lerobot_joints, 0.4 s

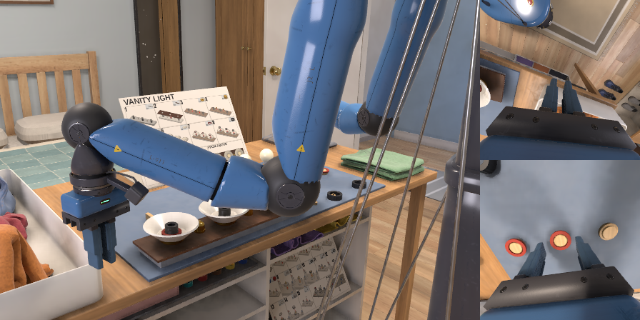R joints 26 12 83 0 -95 -14, 464 -406 849, 0 0 -100, 21 98 0, 59. L joints 35 2 111 0 -113 -35, 370 420 932, 0 0 -100, 0 100 0, 14. Torso joints 758. Base. Camera -226 811 1319, 58 -75 -31, -79 -61 0
{"right_j1.pos": 26.3, "right_j2.pos": 11.7, "right_j3.pos": 83.5, "right_j4.pos": -0.2, "right_j5.pos": -95.3, "right_j6.pos": -14.3, "right_grip.pos": 63, "left_j1.pos": 35.3, "left_j2.pos": 1.8, "left_j3.pos": 110.9, "left_j4.pos": 0.2, "left_j5.pos": -112.9, "left_j6.pos": -35.5, "left_grip.pos": 15, "t1.pos": 758.1, "forward.pos": 0.0, "left.pos": 0.0, "turn_left.pos": 0.0}

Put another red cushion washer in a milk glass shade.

{"right_j1.pos": 26.3, "right_j2.pos": 11.5, "right_j3.pos": 80.4, "right_j4.pos": -0.2, "right_j5.pos": -92.0, "right_j6.pos": -14.3, "right_grip.pos": 63, "left_j1.pos": 35.4, "left_j2.pos": 1.8, "left_j3.pos": 110.9, "left_j4.pos": 0.2, "left_j5.pos": -112.8, "left_j6.pos": -35.5, "left_grip.pos": 15, "t1.pos": 758.1, "forward.pos": 0.1, "left.pos": 0.1, "turn_left.pos": 0.0}
